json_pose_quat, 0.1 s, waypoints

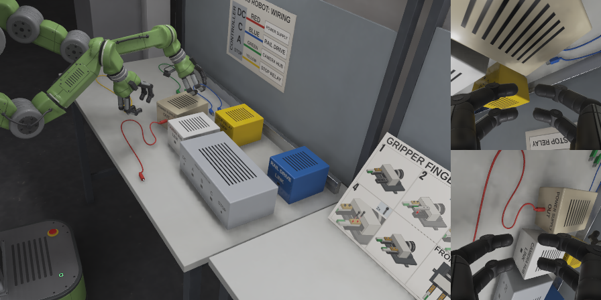R 521 -100 964, 47 9 -88, 79 40 47, 30, tips 18 -23 131, 18 23 131, -18 23 131, -18 -23 131. L 775 -34 958, 54 -19 -82, 47 88 11, 20, tips 18 18 131, 18 -18 130, -18 -18 131, -18 18 131. Base. Camera 179 -1403 1726, 38 72 -57, 90 -42 7
{"right": {"position": [0.521, -0.100, 0.964], "rotation": [0.182, 0.520, 0.817, 0.170], "gripper": 0.030, "thumb": [0.018, -0.023, 0.131], "index": [0.018, 0.023, 0.131], "middle": [-0.018, 0.023, 0.131], "ring": [-0.018, -0.023, 0.131]}, "left": {"position": [0.775, -0.034, 0.958], "rotation": [0.300, 0.249, 0.921, -0.020], "gripper": 0.020, "thumb": [0.018, 0.018, 0.131], "index": [0.018, -0.018, 0.130], "middle": [-0.018, -0.018, 0.131], "ring": [-0.018, 0.018, 0.131]}, "base": [0.000, 0.000, 0.000]}

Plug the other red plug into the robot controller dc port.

{"right": {"position": [0.522, -0.099, 0.963], "rotation": [0.181, 0.516, 0.820, 0.171]}, "left": {"position": [0.776, -0.034, 0.957], "index": [0.018, -0.017, 0.130], "middle": [-0.018, -0.017, 0.131], "ring": [-0.018, 0.017, 0.131]}, "base": [0.045, 0.025, -0.157]}
